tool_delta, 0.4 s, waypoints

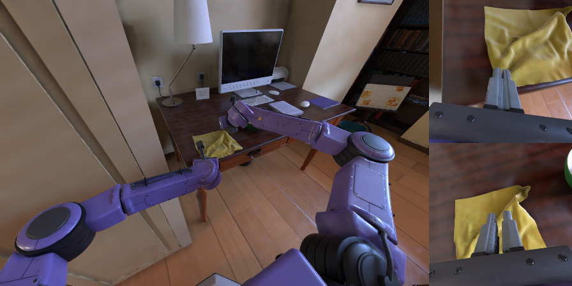R 46 382 573, -22 70 68, 95 0 30, 12. L -43 482 451, -9 56 83, 99 0 12, 2. Camera 504, 0 65 76, 100 0 0

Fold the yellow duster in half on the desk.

R552479522508502494500 L500500500500500500498
